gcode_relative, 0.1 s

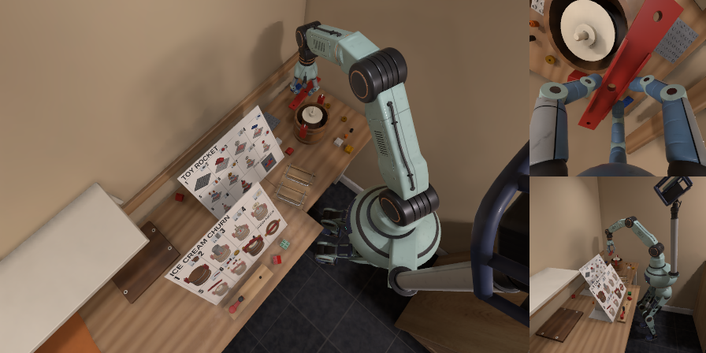R 359 -453 1000, -3 3 -100, 92 -39 -4, 36, tips 0 -31 147, 20 12 146, -21 13 146. Base. Camera 306 299 1861, 13 -35 -93, -97 -24 -4

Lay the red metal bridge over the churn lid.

G91 G1 X-13.0 Y14.1 Z-1.3 A-0.9 B-0.4 C1.9 S21.4
